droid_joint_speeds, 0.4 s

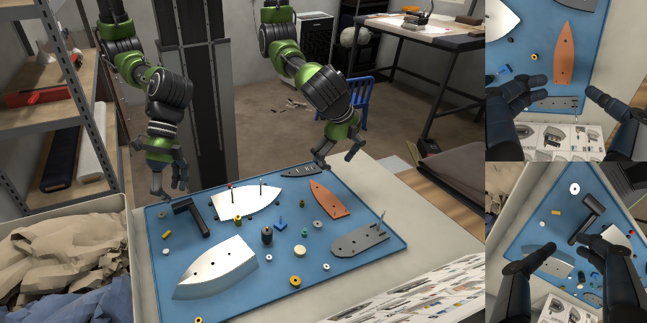R joints -13 -14 110 -34 -73 -121, 420 -205 957, 0 0 -100, -75 67 0, 29, tips 0 -23 145, 12 23 147, -12 23 147. L joints -10 1 92 -40 -98 -85, 469 221 940, 0 0 -100, 1 100 0, 51, tips 0 35 132, 12 -33 133, -12 -33 133. Torso joints 816. Base. Camera 975 -218 1419, -76 26 -59, 36 93 -4

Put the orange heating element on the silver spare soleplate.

[0.05, 0.01, -0.02, 0.03, 0.03, -0.04, 0.76, 0.000, 0.000, 0.000, 0.000, 0.000, 0.000, 0.000, 0.000, 0.000, -0.03, 0.02, -0.03, -0.01, -0.02, 0.02, 0.59, 0.000, 0.000, 0.000, 0.000, 0.000, 0.000, 0.000, 0.000, 0.000, 0.000, -0.001, 0.004, 0.002]
